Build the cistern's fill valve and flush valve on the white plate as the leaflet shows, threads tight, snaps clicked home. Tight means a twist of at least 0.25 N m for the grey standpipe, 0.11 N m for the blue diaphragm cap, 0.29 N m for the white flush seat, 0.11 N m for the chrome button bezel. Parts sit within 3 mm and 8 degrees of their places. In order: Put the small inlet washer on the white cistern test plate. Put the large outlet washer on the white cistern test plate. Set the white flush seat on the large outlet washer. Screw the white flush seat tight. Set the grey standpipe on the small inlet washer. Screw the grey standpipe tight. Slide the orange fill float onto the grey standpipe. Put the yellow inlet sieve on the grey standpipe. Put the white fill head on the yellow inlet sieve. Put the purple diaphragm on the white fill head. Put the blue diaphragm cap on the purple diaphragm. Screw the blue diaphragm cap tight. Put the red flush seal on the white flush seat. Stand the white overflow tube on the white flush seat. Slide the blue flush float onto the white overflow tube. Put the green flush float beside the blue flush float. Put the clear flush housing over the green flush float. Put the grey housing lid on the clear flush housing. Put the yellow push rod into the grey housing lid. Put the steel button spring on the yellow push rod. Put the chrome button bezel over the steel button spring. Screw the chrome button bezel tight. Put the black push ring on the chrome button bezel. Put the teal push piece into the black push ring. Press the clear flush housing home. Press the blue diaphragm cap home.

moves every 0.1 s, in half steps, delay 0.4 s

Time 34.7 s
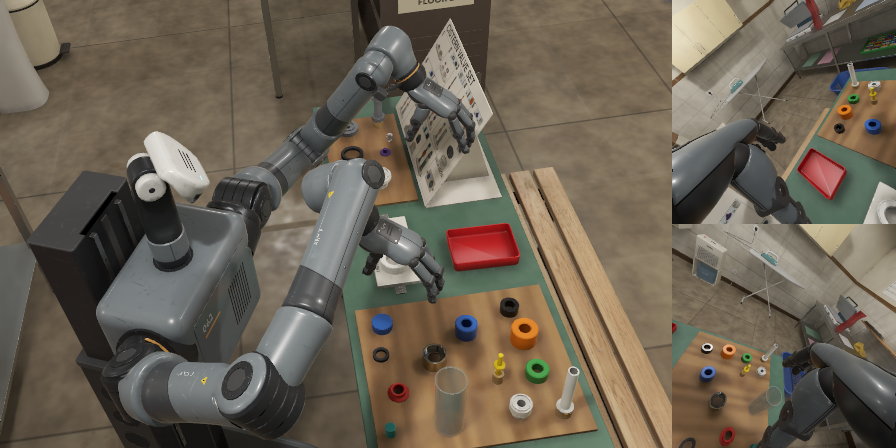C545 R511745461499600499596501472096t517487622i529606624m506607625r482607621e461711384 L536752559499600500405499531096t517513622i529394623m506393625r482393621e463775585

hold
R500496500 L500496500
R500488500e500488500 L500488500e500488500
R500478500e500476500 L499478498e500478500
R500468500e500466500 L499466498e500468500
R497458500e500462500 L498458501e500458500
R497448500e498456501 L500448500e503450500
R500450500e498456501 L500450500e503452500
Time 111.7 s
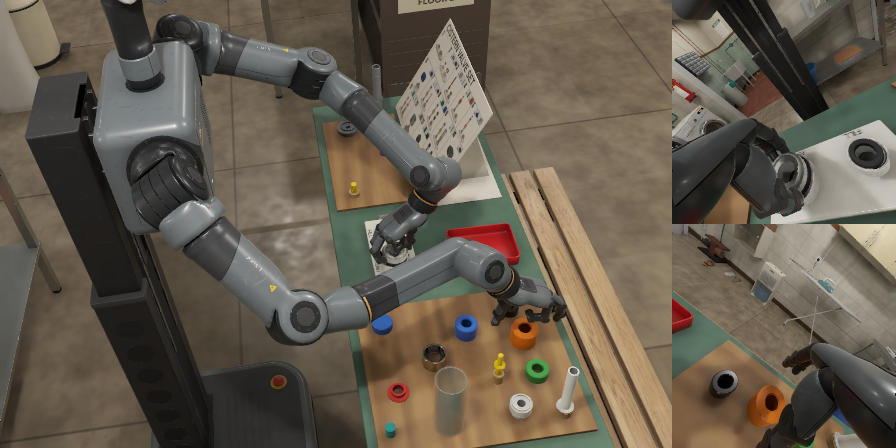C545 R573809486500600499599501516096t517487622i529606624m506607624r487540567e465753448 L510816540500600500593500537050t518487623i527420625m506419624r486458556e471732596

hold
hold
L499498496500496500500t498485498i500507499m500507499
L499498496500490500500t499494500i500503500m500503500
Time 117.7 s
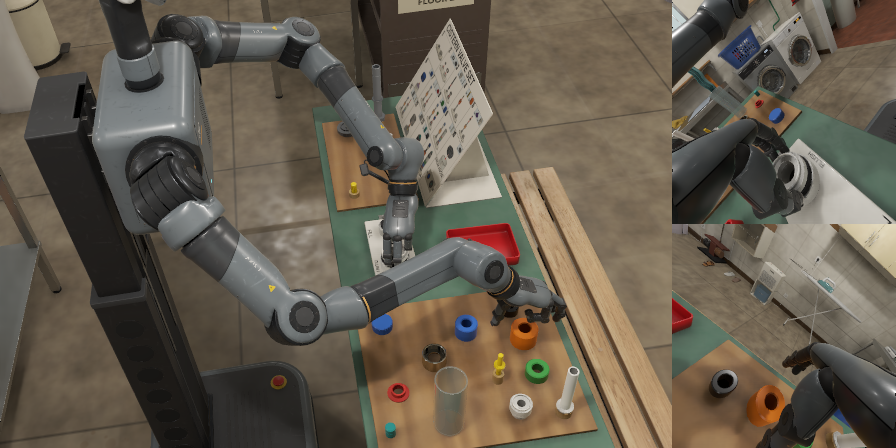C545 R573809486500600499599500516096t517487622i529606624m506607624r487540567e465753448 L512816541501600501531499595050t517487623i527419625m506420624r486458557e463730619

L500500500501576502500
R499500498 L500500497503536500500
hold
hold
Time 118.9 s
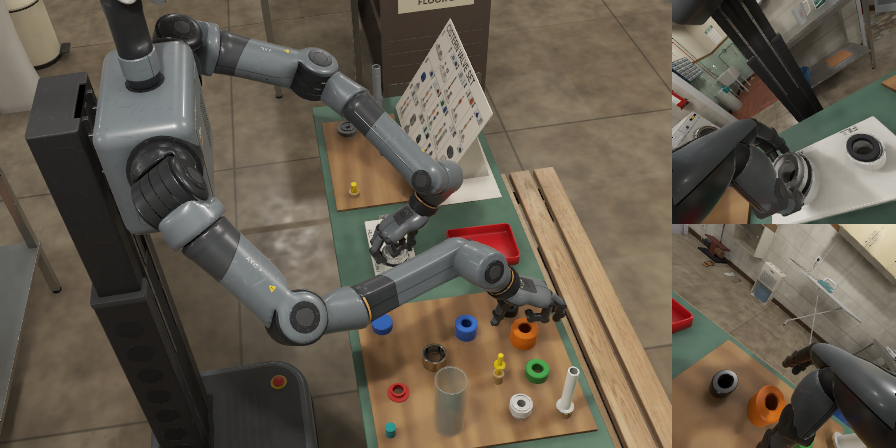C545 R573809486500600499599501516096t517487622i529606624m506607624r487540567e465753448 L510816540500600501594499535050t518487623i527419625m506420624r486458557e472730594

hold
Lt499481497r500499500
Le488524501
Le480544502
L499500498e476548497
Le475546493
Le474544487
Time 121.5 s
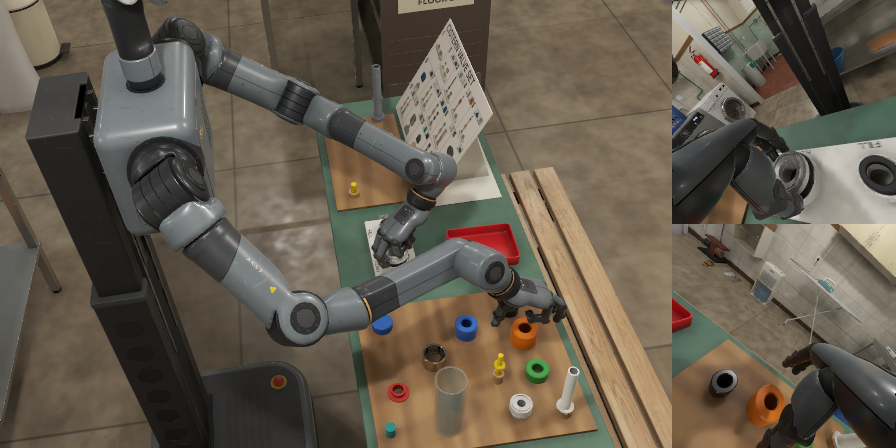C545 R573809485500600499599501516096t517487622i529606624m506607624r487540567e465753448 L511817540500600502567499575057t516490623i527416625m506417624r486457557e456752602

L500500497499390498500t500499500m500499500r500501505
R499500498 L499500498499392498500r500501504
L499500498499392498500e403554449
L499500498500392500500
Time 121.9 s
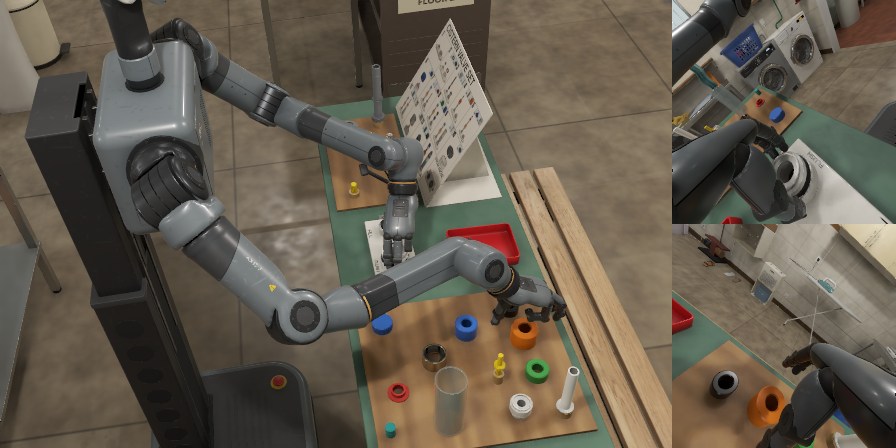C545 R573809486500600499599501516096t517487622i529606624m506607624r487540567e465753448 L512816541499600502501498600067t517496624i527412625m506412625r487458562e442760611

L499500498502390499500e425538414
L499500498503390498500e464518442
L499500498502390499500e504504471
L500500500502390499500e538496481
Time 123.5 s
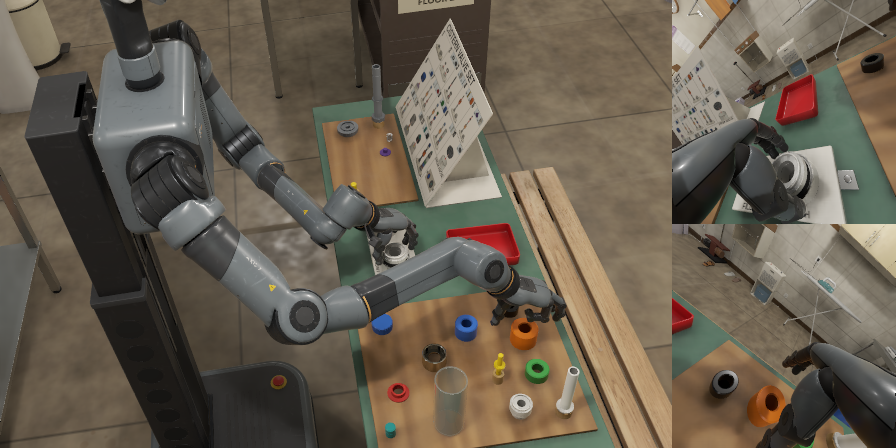C545 R573809486500600499599501516096t517487622i529606624m506607624r487540567e465753448 L510816543500600499419499442067t517495623i527412625m506411625r487459566e426773591

L500502500500502500500t500492500i499508500m500508500
L500504500500504500500t500488500i499512500m500512500
L500504500500504500500t500499500i500503500m500504500
L500502500500504500500t500496500i500501500m500501500
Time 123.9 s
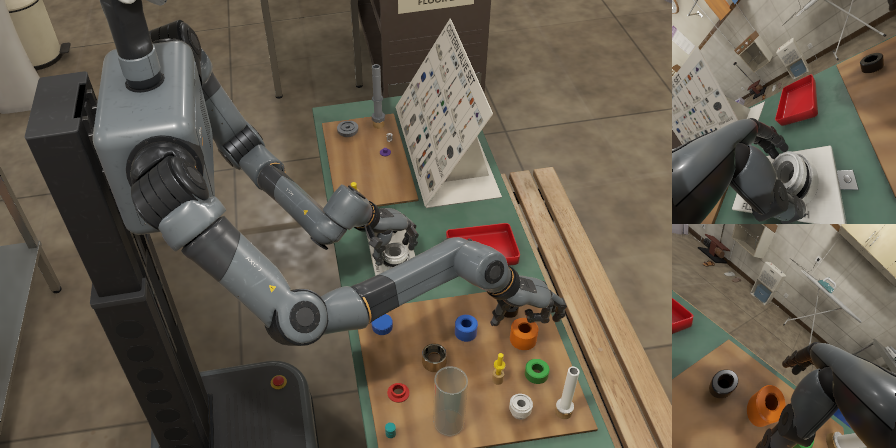C545 R573809486500600499599500516096t517487622i529606624m506607624r487540567e465753448 L510816543500600499419499442066t517495623i527412625m506412625r487459566e426773591

L498500501500506500500t501488499i500503500m500503499r500500497
L498500501500510500500t501481498i499508499m500507498
L498500501500516500500r500500497e505496528
L500500500500526500500t500481497i499511499m500510498r500500497
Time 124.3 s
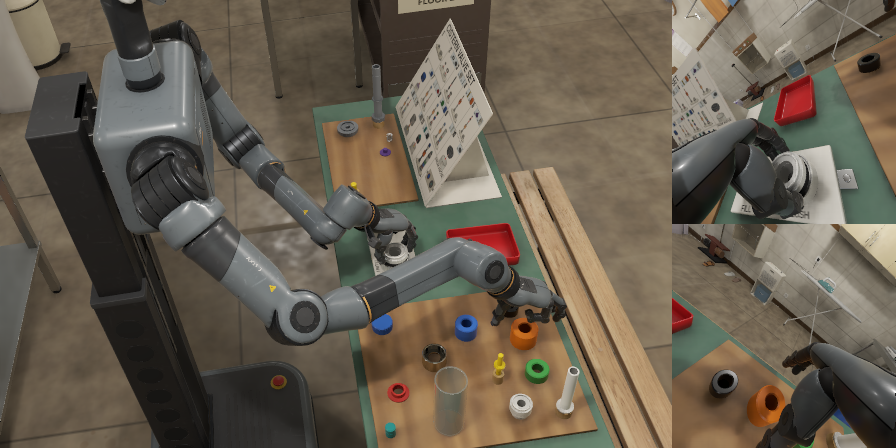C545 R573809486500600499599501516096t517487622i529606624m506607624r487540567e465753448 L510817543500600499417499444055t517489624i527418625m506418625r487459566e426773592

L501500502500542500500r500500497
L500498503500558500500e500484566
L498500501500576500500r500500497
L500500500498592501500
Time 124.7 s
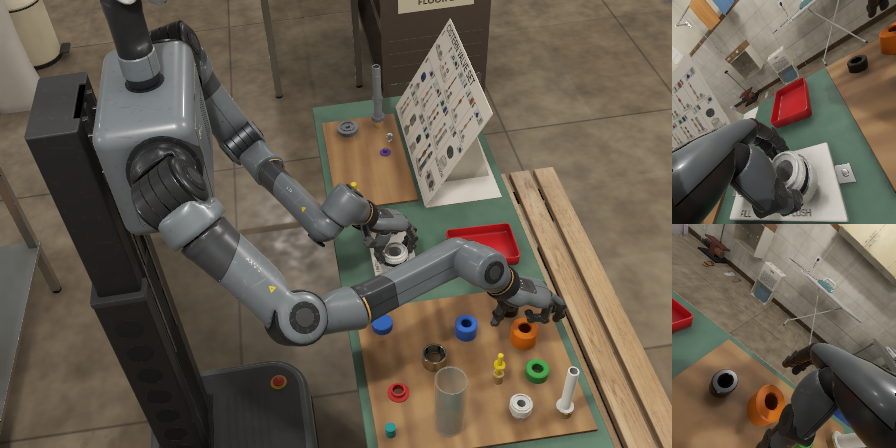C545 R573809485500600499599500516096t517487622i529606624m506607624r487540567e465753448 L510817543500600499412499452051t517486624i527418625m506418624r487459563e426773595

R500500503 L500500503498600501500e525446595
R501500502 L498500501500602500500r500499498
L500500500498602501500
L500500500498600501500
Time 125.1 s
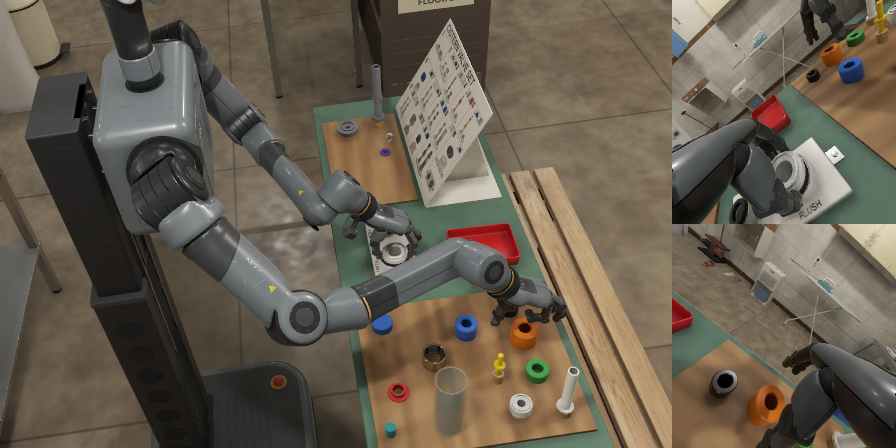C545 R573809486500600499599500516096t517487622i529606624m506607624r487540567e465753448 L511817543499600500400499507051t516486623i527419625m506419624r487459559e427767612

L500500500498594501500t502481497r500499499
L501500502498588501500
L503500500500584503500
L503500500501584502500
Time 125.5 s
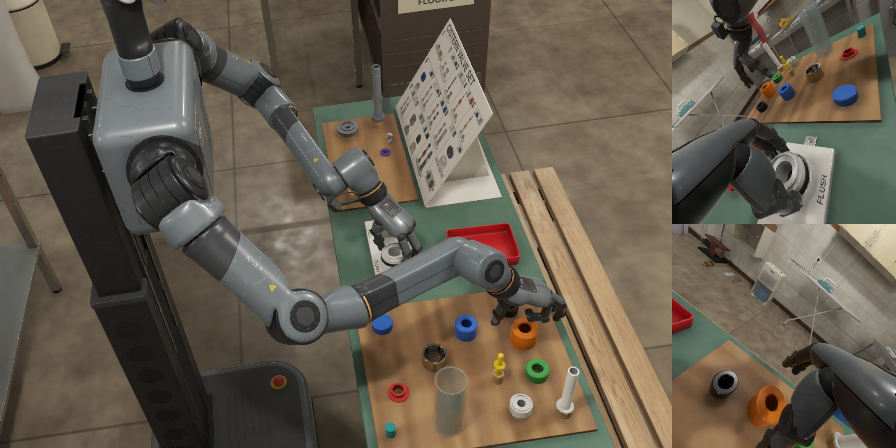C545 R573809486500600499599500516096t517487622i529606624m506607624r487540567e465753448 L511817542499600501432499573051t516486623i527420625m506419624r487458557e439751628

L502500499501586502500
L502500499500592503500
R500500500 L502500499500598503500
L499500498501602502500
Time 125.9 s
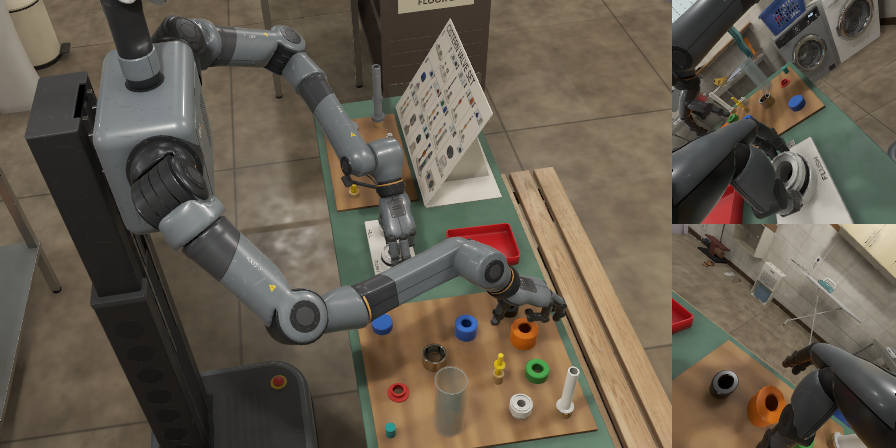C545 R573809486500600499599500516096t517487622i529606624m506607624r487540567e465753448 L512817541500600502481498598051t517487623i527420625m506419624r486458557e452736629

L497500500501604502500
R498498501 L495500503501604502500t496482497m500507499
L500498500500594500500
L502498496500558500500t490483497m500509498
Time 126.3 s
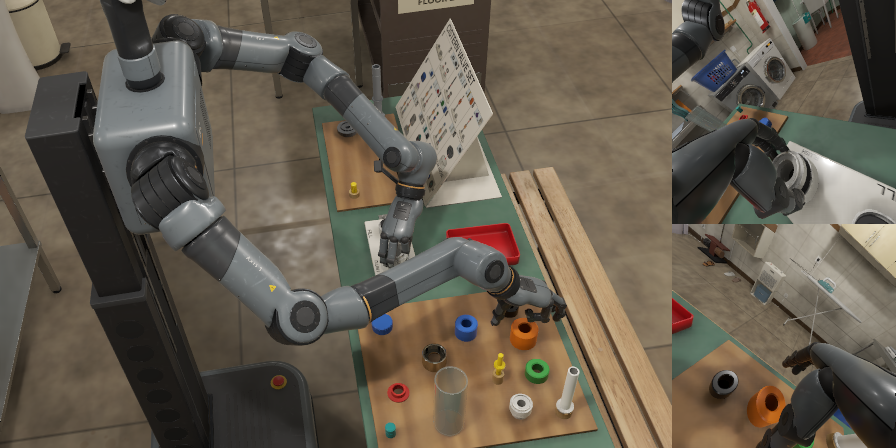C545 R573809486500600499599501516096t517487622i529606624m506607624r487540567e465753448 L512817540501600501555499583050t520486623i527418625m506421624r486458557e465734612

hold
R502502496 L504498488502506499500t487485497i500506499m500511498
Le506492488
Lt486486497i500506499
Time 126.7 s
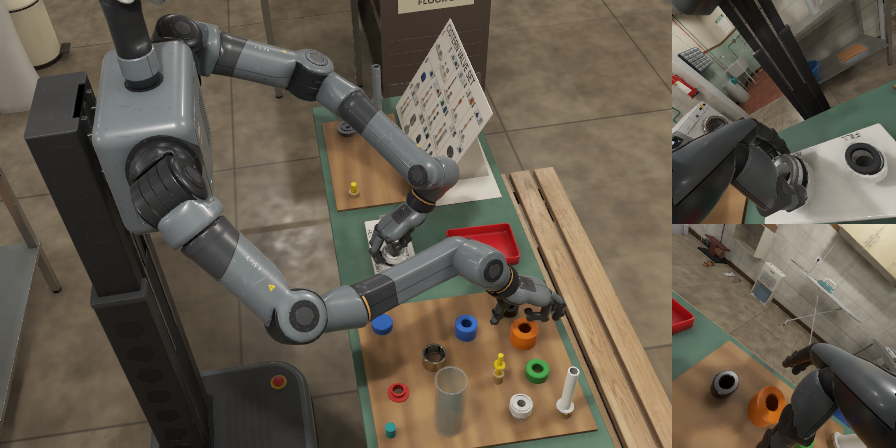C545 R573809486500600499599500516096t517487622i529606624m506607624r487540567e465753448 L510817542501600501592499539046t525483623i526422625m506419625r486458557e469734598

R499502496
Lt485485497i501505500
hold
R502502499 Li501505500m501511498
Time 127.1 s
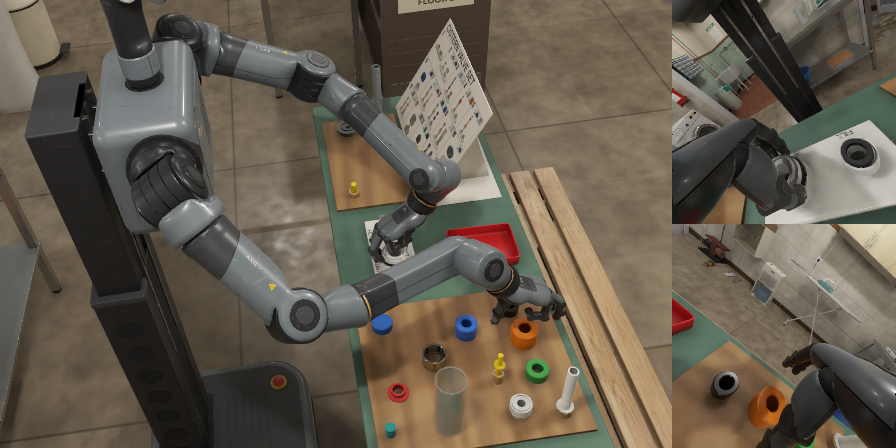C545 R573809486500600499599500516096t517487622i529606624m506607624r487540567e465753448 L509817542500600502593499536046t524483623i526423624m506419625r486458557e470733595

Li501505499m501511498
Li501505499m501511498
Li501505499m501512497
Li501505500m501512498
Li501505500m501512498
Li501505500m501511498
Li501505499m501512497
Lt489487497i501505499m501510498
Lt495495499i501502499m501504499
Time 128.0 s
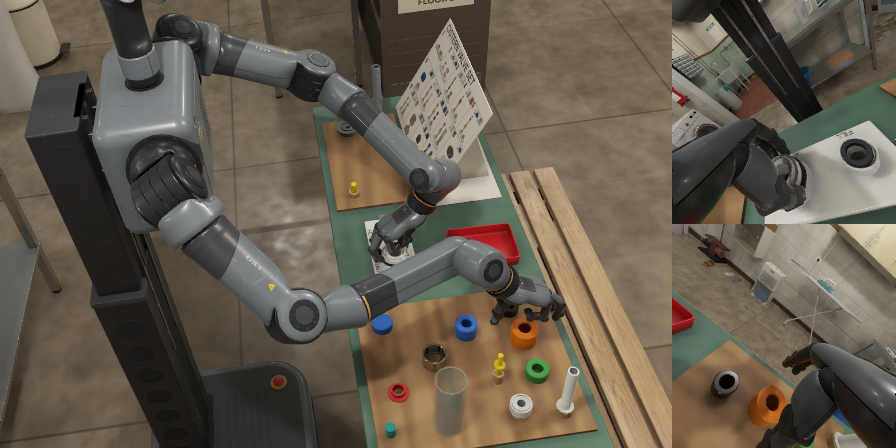C545 R573809486500600499599500516096t517487622i529606624m506607624r487540567e465753448 L510817542500600502593499536046t523483624i526422625m506418625r486458557e471733596

Lt500501500i500499500m500499500
Lm500499500
Lt498502500i500498500m500498500
R502500499 Lt498501500i500498500m500498500
L500500497t498503500i500496500m500495500
R500498503 Lt495510500i501490500m500491500r500501505
R500500503 Lt493516499i501486500m500488500r500502506
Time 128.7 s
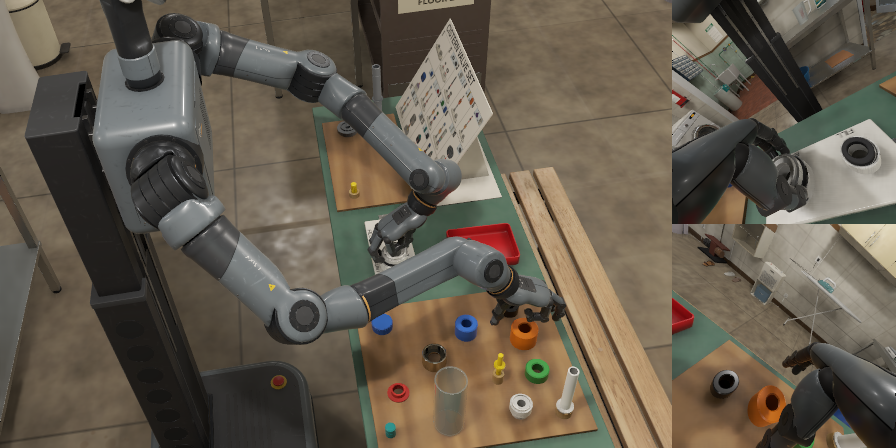C545 R573809486500600499599500516096t517487622i529606624m506607624r487540567e465753448 L510817542501600501594499535051t525486624i527421624m506417625r486458557e471733595

Lt495511500i501490500m500493500r500502508
Lt497505500i500496500m500498500
Lr500500504
L500498500t500499500
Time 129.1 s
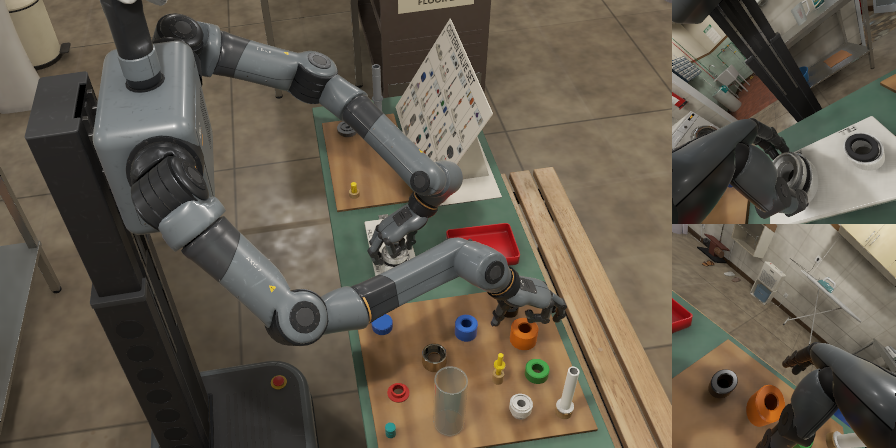C545 R573809486500600499599501516096t517487622i529606624m506607624r487540567e465753448 L510817540501600501594499534065t521493624i527413625m506410625r487458559e471733594

L500482500t500499500
L498462501
R499498498 L498444514500492500500
L497432531500482500500
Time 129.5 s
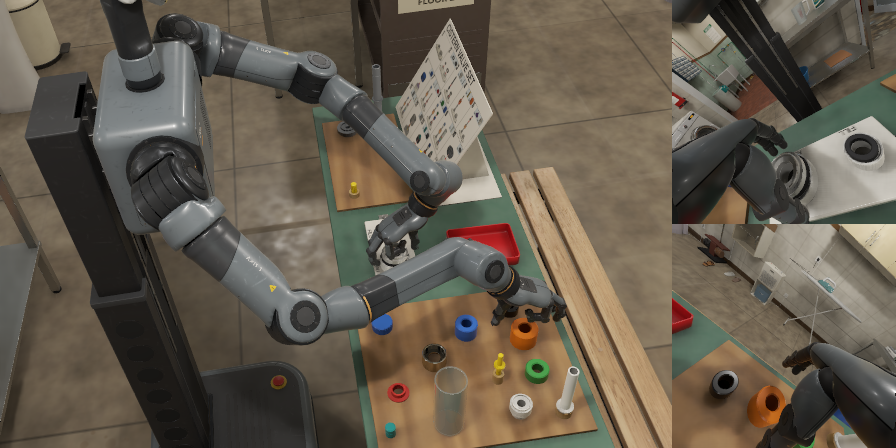C545 R573809486500600499599501516096t517487622i529606624m506607624r487540567e465753449 L510817541501600501594499534079t517501624i528406625m506406625r487460566e471733594

R499498498 L497432556498476501500e487464585
L496444581498472501500e476462595
R500500500 L495456597498470501500
L495466601500472503500
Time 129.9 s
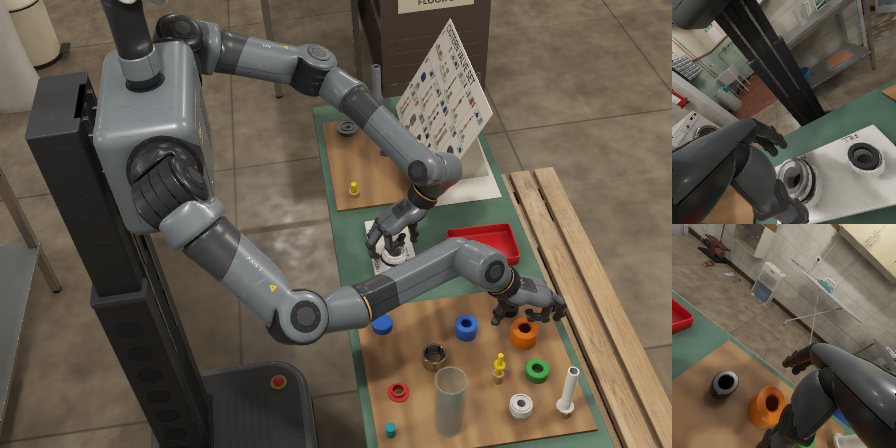C545 R573809486500600499599501516096t517487622i529606624m506607624r487540567e465753448 L510808542501600502592498538078t517501624i528406625m506406625r487460566e471728604

L495470601501472502500
L495474604501470502500
L496474606500470500500
L496472606500472500500e450468557
